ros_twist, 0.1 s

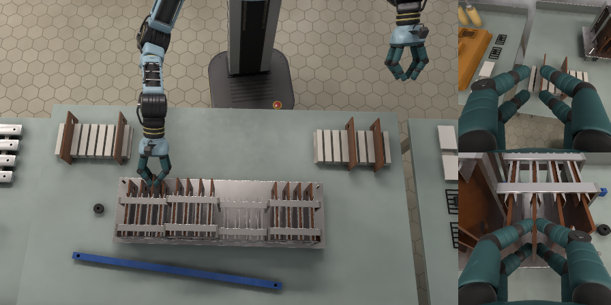R 665 -401 133, 81 -14 -57, -15 -99 2, 0, tips 18 -7 130, 19 7 131, -19 6 130, -19 -8 130. L 474 337 271, 82 0 -57, 0 -100 0, 11, tips 19 14 131, 19 -13 131, -19 -14 131, -19 14 131. Base. Camera 962 -206 1243, -31 3 -95, 11 99 -1

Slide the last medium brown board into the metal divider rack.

right_twist: {linear: {x: 0.035, y: -0.006, z: -0.001}, angular: {x: 0.00, y: 0.00, z: 0.00}}
right_gripper: {position: 0.001}
right_thumb: {thumb_x: 0.000, thumb_y: 0.000, thumb_z: 0.000}
right_index: {index_x: 0.000, index_y: 0.000, index_z: 0.000}
right_middle: {middle_x: 0.000, middle_y: 0.000, middle_z: 0.000}
right_ring: {ring_x: 0.000, ring_y: 0.000, ring_z: 0.000}
left_twist: {linear: {x: -0.003, y: -0.004, z: 0.003}, angular: {x: 0.00, y: 0.00, z: 0.00}}
left_gripper: {position: 0.011}
left_thumb: {thumb_x: 0.000, thumb_y: 0.000, thumb_z: 0.000}
left_index: {index_x: 0.000, index_y: 0.000, index_z: 0.000}
left_middle: {middle_x: 0.000, middle_y: 0.000, middle_z: 0.000}
left_ring: {ring_x: 0.000, ring_y: 0.000, ring_z: 0.000}
cmd_vel: {linear: {x: 0.000, y: 0.000}, angular: {z: 0.00}}
